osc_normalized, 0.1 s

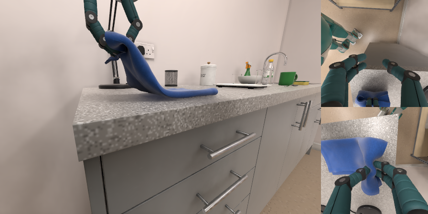R 413 166 1014, 6 -6 -100, -69 72 -9, 5, tips 0 -17 146, 12 5 147, -12 6 147. L 282 298 1036, 0 0 -100, 71 70 0, 36, tips 0 27 145, 12 -26 146, -12 -26 147. Camera 185 22 950, 95 23 -22, 24 -97 0

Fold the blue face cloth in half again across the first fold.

[0.000, 0.000, 0.000, 0.000, 0.000, 0.000, 1.00, 0.000, 0.000, 0.000, 0.000, 0.000, 0.000, 0.000, 0.000, 0.000, 0.000, 0.000, 0.000, 0.000, 0.000, 0.000, 0.42, 0.000, 0.000, 0.000, 0.000, 0.000, 0.000, 0.000, 0.000, 0.000]
